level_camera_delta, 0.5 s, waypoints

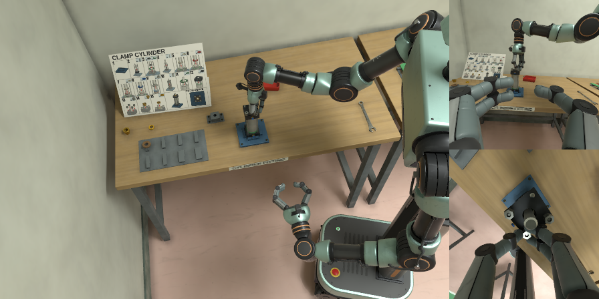R 16 1278 1010, 0 100 -1, 45 0 90, 2, tips 0 -10 146, 12 8 147, -12 11 147. L 112 1237 651, -17 -11 98, 99 0 17, 29, tips 0 24 129, 12 -23 131, -12 -23 131. Base. Camera 2317, -7 84 54, 100 9 0

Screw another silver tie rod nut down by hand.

R499500501501570500498t500507498i500497498m500493497 L500500500500500500499t500500500i500501500m500500500 B500500500
